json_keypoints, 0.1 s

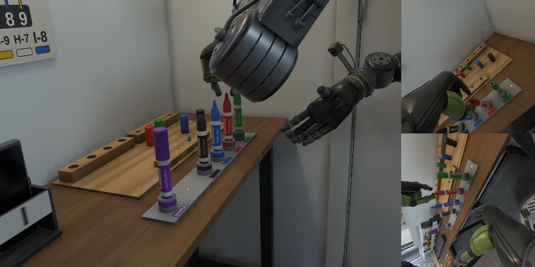R 233 113 842, -6 100 8, 61 10 -79, 96, tips 15 -12 123, 21 106 124, 4 106 125, -13 107 122, -28 104 102. L 390 176 881, -5 1 -100, -97 -23 5, 10, tips 15 -29 124, 15 -65 125, 6 -43 74, -10 -40 66, -21 -39 59. Camera -161 775 1045, 70 -65 -30, -70 -71 -6
{"right": {"points": [240.2, -6.2, 832.4, 197.8, 107.6, 887.4, 268.4, 118.8, 796.0], "thumb": [15.0, -12.0, 123.1], "index": [21.1, 105.7, 124.2], "middle": [4.0, 106.2, 125.3], "ring": [-12.5, 106.7, 121.6], "little": [-28.1, 104.4, 102.2]}, "left": {"points": [396.6, 174.4, 1001.3, 375.6, 172.2, 882.2, 405.0, 179.2, 880.7], "thumb": [15.0, -28.8, 124.2], "index": [15.3, -64.9, 125.3], "middle": [6.0, -43.5, 74.0], "ring": [-9.7, -40.4, 65.9], "little": [-20.9, -39.0, 59.2]}}

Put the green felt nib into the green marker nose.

{"right": {"points": [240.1, -6.3, 832.6, 197.6, 107.5, 887.4, 268.3, 118.7, 796.1], "thumb": [14.9, -11.9, 123.1]}, "left": {"points": [396.0, 174.7, 1010.4, 375.1, 172.5, 891.3, 404.3, 179.5, 889.9], "thumb": [14.9, -29.0, 124.0], "index": [15.2, -64.4, 125.2], "middle": [5.7, -43.8, 73.9], "ring": [-9.7, -40.3, 66.1], "little": [-20.6, -38.9, 59.1]}}
